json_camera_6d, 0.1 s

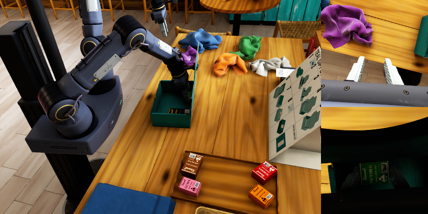R 136 -56 1289, 40 75 53, -18 63 -76, 56. L 23 -388 1382, 26 76 59, -13 63 -76, 40. Base. Camera 808, -9 -77 -63
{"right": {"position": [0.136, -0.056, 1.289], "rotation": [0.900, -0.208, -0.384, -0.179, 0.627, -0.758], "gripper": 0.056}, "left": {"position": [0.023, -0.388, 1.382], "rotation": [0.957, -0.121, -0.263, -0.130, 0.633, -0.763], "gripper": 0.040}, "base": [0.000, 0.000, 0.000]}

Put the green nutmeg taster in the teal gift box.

{"right": {"position": [0.136, -0.056, 1.289], "rotation": [0.899, -0.210, -0.384, -0.177, 0.628, -0.758], "gripper": 0.071}, "left": {"position": [0.023, -0.388, 1.382], "rotation": [0.957, -0.120, -0.263, -0.130, 0.634, -0.762], "gripper": 0.040}, "base": [0.000, 0.000, 0.000]}
